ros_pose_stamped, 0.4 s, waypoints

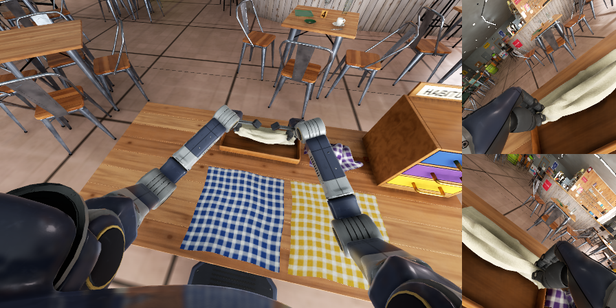R 649 -136 84, 13 0 -99, 99 0 13, 0, tips 16 41 125, 22 52 126, 4 49 126, -13 46 122, -28 49 110. L 650 98 84, 14 0 -99, -99 1 -14, 0, tips 18 -49 124, 26 -59 128, 6 -43 123, -12 -47 122, -27 -49 110. Base. Head 12 54. Camera 106 14 661, 57 12 -81, 20 -98 0
right_pose: {position: {x: 0.6495, y: -0.1361, z: 0.0845}, orientation: {x: 0.706, y: 0.705, z: 0.048, w: 0.048}}
right_gripper: {position: 0.0000}
right_thumb: {thumb_x: 0.0155, thumb_y: 0.0412, thumb_z: 0.1252}
right_index: {index_x: 0.0224, index_y: 0.0525, index_z: 0.1263}
right_middle: {middle_x: 0.0041, middle_y: 0.0488, middle_z: 0.1257}
right_ring: {ring_x: -0.0125, ring_y: 0.0465, ring_z: 0.1218}
right_little: {little_x: -0.0280, little_y: 0.0491, little_z: 0.1095}
left_pose: {position: {x: 0.6503, y: 0.0979, z: 0.0837}, orientation: {x: -0.704, y: 0.707, z: -0.048, w: 0.048}}
left_gripper: {position: 0.0000}
left_thumb: {thumb_x: 0.0183, thumb_y: -0.0487, thumb_z: 0.1237}
left_index: {index_x: 0.0262, index_y: -0.0591, index_z: 0.1280}
left_middle: {middle_x: 0.0062, middle_y: -0.0431, middle_z: 0.1226}
left_ring: {ring_x: -0.0124, ring_y: -0.0470, ring_z: 0.1216}
left_little: {little_x: -0.0272, little_y: -0.0491, little_z: 0.1096}
base: {forward: 0.0000, left: 0.0000, turn_left: 0.000}
head: {pan: 0.201, tilt: 0.949}

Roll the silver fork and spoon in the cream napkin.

right_pose: {position: {x: 0.6445, y: -0.1354, z: 0.0887}, orientation: {x: 0.706, y: 0.705, z: 0.051, w: 0.050}}
right_gripper: {position: 0.0002}
right_thumb: {thumb_x: 0.0196, thumb_y: 0.0777, thumb_z: 0.1060}
right_index: {index_x: 0.0186, index_y: 0.0306, index_z: 0.1162}
right_middle: {middle_x: 0.0046, middle_y: 0.0388, middle_z: 0.1202}
right_ring: {ring_x: -0.0125, ring_y: 0.0471, ring_z: 0.1218}
right_little: {little_x: -0.0280, little_y: 0.0490, little_z: 0.1095}
left_pose: {position: {x: 0.6455, y: 0.0976, z: 0.0879}, orientation: {x: -0.703, y: 0.707, z: -0.050, w: 0.052}}
left_thumb: {thumb_x: 0.0192, thumb_y: -0.0785, thumb_z: 0.1068}
left_index: {index_x: 0.0183, index_y: -0.0306, index_z: 0.1160}
left_middle: {middle_x: 0.0053, middle_y: -0.0394, middle_z: 0.1200}
left_little: {little_x: -0.0273, little_y: -0.0490, little_z: 0.1096}
base: {forward: 0.0001, left: 0.0000, turn_left: 0.000}
head: {pan: 0.199, tilt: 0.949}
